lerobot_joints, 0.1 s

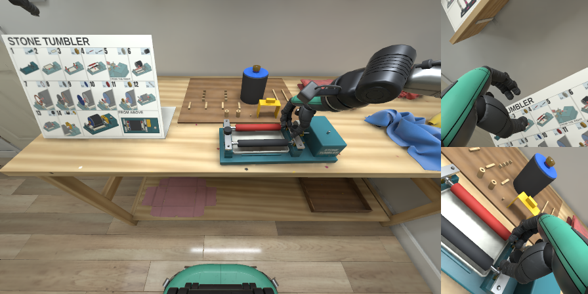R joints 141 68 -124 124 73 -56 50, 523 -207 80, 0 0 -100, 98 21 0, 32, tips 20 24 124, 24 74 125, 6 69 125, -9 40 66, -22 39 59. L joints 146 76 -95 114 64 -73 49, 573 336 353, 48 9 -87, -86 -15 -49, 38, tips 15 -20 125, 24 -73 125, 6 -73 125, -10 -40 66, -21 -39 59. Torso joints 143. Base. Head 0 34. Camera 200 1 374, 65 0 -76, 0 -100 0
{"right_j1.pos": 140.9, "right_j2.pos": 68.1, "right_j3.pos": -123.8, "right_j4.pos": 124.4, "right_j5.pos": 73.0, "right_j6.pos": -56.2, "right_j7.pos": 49.7, "right_grip.pos": 33, "right_thumb_x.pos": 19.7, "right_thumb_y.pos": 24.3, "right_thumb_z.pos": 124.3, "right_index_x.pos": 23.5, "right_index_y.pos": 73.9, "right_index_z.pos": 125.5, "right_middle_x.pos": 5.8, "right_middle_y.pos": 68.8, "right_middle_z.pos": 124.8, "right_ring_x.pos": -9.5, "right_ring_y.pos": 40.0, "right_ring_z.pos": 66.1, "right_little_x.pos": -21.5, "right_little_y.pos": 38.7, "right_little_z.pos": 59.3, "left_j1.pos": 146.2, "left_j2.pos": 75.6, "left_j3.pos": -95.0, "left_j4.pos": 114.1, "left_j5.pos": 63.9, "left_j6.pos": -72.9, "left_j7.pos": 49.0, "left_grip.pos": 40, "left_thumb_x.pos": 14.8, "left_thumb_y.pos": -20.3, "left_thumb_z.pos": 124.7, "left_index_x.pos": 23.7, "left_index_y.pos": -73.4, "left_index_z.pos": 125.1, "left_middle_x.pos": 6.2, "left_middle_y.pos": -73.3, "left_middle_z.pos": 125.3, "left_ring_x.pos": -9.5, "left_ring_y.pos": -40.2, "left_ring_z.pos": 66.4, "left_little_x.pos": -21.0, "left_little_y.pos": -38.8, "left_little_z.pos": 59.2, "t1.pos": 142.6, "forward.pos": 0.0, "left.pos": 0.0, "turn_left.pos": 0.0, "pan.pos": 0.1, "tilt.pos": 34.4}

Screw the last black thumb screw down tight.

{"right_j1.pos": 137.4, "right_j2.pos": 71.1, "right_j3.pos": -121.1, "right_j4.pos": 117.8, "right_j5.pos": 93.0, "right_j6.pos": -48.6, "right_j7.pos": 10.3, "right_grip.pos": 22, "right_thumb_x.pos": 15.6, "right_thumb_y.pos": 34.5, "right_thumb_z.pos": 122.3, "right_index_x.pos": 23.0, "right_index_y.pos": 70.6, "right_index_z.pos": 124.9, "right_middle_x.pos": 5.8, "right_middle_y.pos": 65.2, "right_middle_z.pos": 124.2, "right_ring_x.pos": -9.5, "right_ring_y.pos": 40.0, "right_ring_z.pos": 64.1, "right_little_x.pos": -21.0, "right_little_y.pos": 39.2, "right_little_z.pos": 57.3, "left_j1.pos": 146.2, "left_j2.pos": 75.5, "left_j3.pos": -95.0, "left_j4.pos": 114.0, "left_j5.pos": 63.8, "left_j6.pos": -72.9, "left_j7.pos": 49.1, "left_grip.pos": 39, "left_thumb_x.pos": 14.7, "left_thumb_y.pos": -20.4, "left_thumb_z.pos": 124.7, "left_index_x.pos": 23.7, "left_index_y.pos": -73.4, "left_index_z.pos": 125.1, "left_middle_x.pos": 6.2, "left_middle_y.pos": -73.6, "left_middle_z.pos": 125.3, "left_ring_x.pos": -9.6, "left_ring_y.pos": -40.3, "left_ring_z.pos": 66.4, "left_little_x.pos": -20.8, "left_little_y.pos": -38.8, "left_little_z.pos": 59.2, "t1.pos": 142.6, "forward.pos": -0.2, "left.pos": -0.1, "turn_left.pos": 0.0, "pan.pos": 0.0, "tilt.pos": 34.4}
